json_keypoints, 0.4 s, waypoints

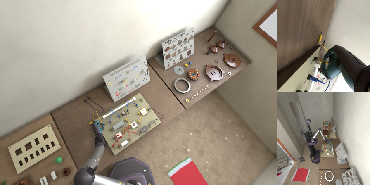R 600 101 54, 65 -61 -45, 69 73 0, 0, tips 17 36 106, 19 56 108, 7 45 63, -10 44 56, -22 42 50. Base. Camera 276 1 1323, 35 -21 -91, -31 -95 9
{"arm": {"points": [521.9, 174.5, 107.9, 593.1, 93.5, 54.3, 606.9, 108.0, 54.4], "thumb": [17.0, 35.7, 105.7], "index": [18.6, 55.9, 107.7], "middle": [6.6, 44.9, 62.5], "ring": [-9.8, 43.7, 55.6], "little": [-21.9, 42.0, 50.3]}, "base": [0.0, 0.0, 0.000]}

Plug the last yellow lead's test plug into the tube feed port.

{"arm": {"points": [522.8, 174.0, 100.1, 593.8, 93.0, 46.2, 607.8, 107.8, 46.2], "thumb": [21.3, 53.1, 96.2], "index": [22.5, 39.4, 96.3], "middle": [6.6, 45.1, 63.0], "ring": [-10.0, 43.5, 55.7], "little": [-21.6, 42.0, 50.3]}}
